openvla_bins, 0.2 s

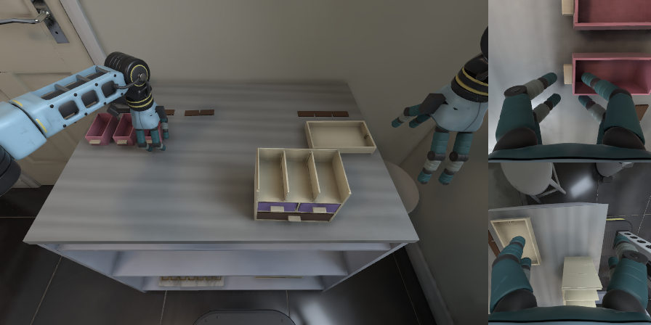R 344 -29 458, 0 60 80, -5 80 -60, 112, tips 19 -71 129, 19 71 129, -19 71 129, -19 -71 129. L -251 -63 675, -1 60 80, 1 -80 60, 34, tips 19 25 131, 19 -26 131, -19 -22 131, -19 22 131. Base. Head 0 53. Camera 526, 0 -60 -80

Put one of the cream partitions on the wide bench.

128 128 128 128 128 128 255 128 128 128 128 128 128 128 128 128 128 128 128 128 127 127 128 128 128 76 128 128 128 128 128 128 128 127 128 128 128 128 128 128 128 128 128
